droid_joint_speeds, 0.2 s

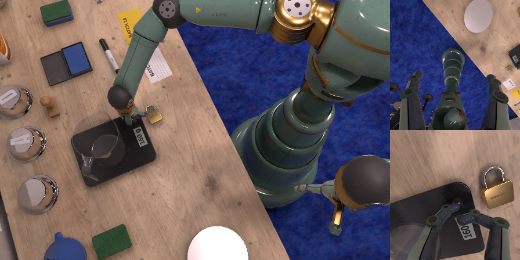R joints 85 81 -122 73 -78 53 48, 284 -503 29, 0 0 -100, -50 87 0, 0, tips 0 1 96, 0 7 71. L joints 111 9 -72 70 -78 115 -24, 399 -10 405, 0 0 -100, 0 -100 0, 83, tips 0 50 96, 0 -49 97. Torso joints 505. Camera 563 -187 1050, -29 -12 -95, -36 93 -1

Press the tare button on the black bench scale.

[0.17, 0.15, 0.09, 0.17, -0.18, 0.22, 0.09, 1.00, 0.000, 0.000, 0.000, 0.000, 0.000, 0.000, 0.00, 0.01, 0.00, 0.01, 0.00, 0.00, 0.00, 0.00, 0.000, 0.000, 0.000, 0.000, 0.000, 0.000, 0.000]
